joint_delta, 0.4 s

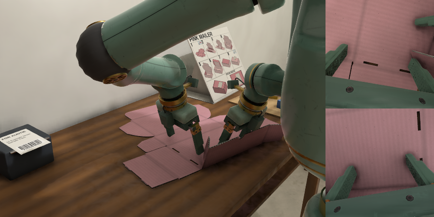R joints 2 3 -44 107 19 -106 77, 333 -37 17, 36 0 -93, -1 -100 0, 89. L joints 63 33 -96 95 85 -64 -13, 402 85 34, 0 -31 -95, -100 9 -3, 110. Torso joints 389. Base. Camera -165 675 463, 69 -62 -38, -67 -74 0

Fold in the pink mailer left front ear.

R504504496480502518498501 L498495497507502495508501
